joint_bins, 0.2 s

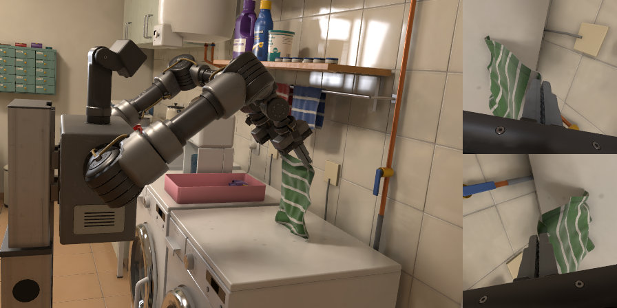R joints 131 1 -116 79 -63 6 78, 676 -34 1119, 63 3 -77, -77 -4 -63, 2. L joints 130 14 -115 89 -65 2 74, 675 130 1118, 63 -1 -77, 77 -1 63, 2. Torso joints 637. Base. Camera -50 -1242 1375, 36 92 -18, 93 -35 8

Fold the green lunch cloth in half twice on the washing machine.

126 129 132 144 123 122 142 0 125 131 131 146 124 122 144 11 128 128 128 128
